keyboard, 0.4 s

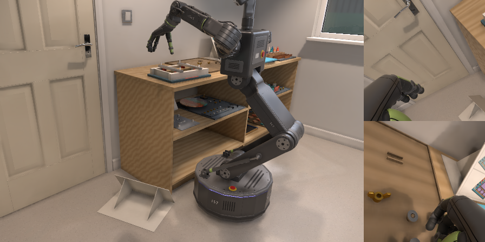R 346 395 2419, 0 100 0, -29 0 96, 19, tips 17 23 106, 17 70 107, 6 43 74, -10 40 66, -21 39 60. L -91 196 1437, 0 100 0, 83 0 -55, 96, tips 15 12 123, 21 -106 124, 4 -106 125, -13 -107 122, -28 -104 102. Base. Camera 1254, 1 37 93, 100 -3 0

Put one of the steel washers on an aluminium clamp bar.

R> f19 q1
